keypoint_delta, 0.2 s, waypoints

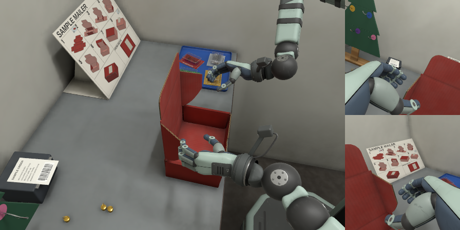R 139 553 652, -78 51 -35, -42 -1 91, 44, tips 12 11 104, 18 68 105, 3 68 105, -10 68 102. L 62 505 387, -32 33 89, 94 1 33, 44, tips 12 -11 105, 17 -68 105, 4 -68 105, -10 -68 102. Base. Camera 1504, 1 73 68, 100 -2 0

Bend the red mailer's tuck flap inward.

R496494502515511491505512496t500501500i499500500m501500500r500500500 L487490495532506498519507510t500500500i500501499m500499500r500500500 B500500500
